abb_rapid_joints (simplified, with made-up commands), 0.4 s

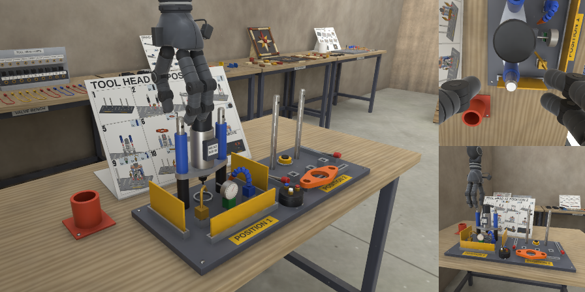R joints 114 15 -115 95 -70 21 -21, 779 21 1041, 0 -1 -100, -98 -18 1, 71, tips 0 -47 176, 15 46 178, -15 46 178. Torso joints 712. Base. Camera 180 291 1213, 80 -48 -36, -51 -86 0
MoveAbsJ [113.6,14.7,-114.8,95.5,-70.1,20.7,-21.2], v10, fine, tool0;
g_MoveTo 70.7;
Set_thumb [0.0,-47.4,176.4];
Set_index [15.2,45.8,178.1];
Set_middle [-15.2,45.9,178.0];
Set_torso [711.5];
Set_base [0.0,0.0,0.0];

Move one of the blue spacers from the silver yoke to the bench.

MoveAbsJ [109.2,14.2,-115.9,95.0,-67.7,16.1,-20.8], v150, fine, tool0;
g_MoveTo 71.2;
Set_thumb [0.0,-47.9,176.4];
Set_index [15.2,46.4,178.1];
Set_middle [-15.2,46.3,178.1];
Set_base [0.0,0.1,0.0];
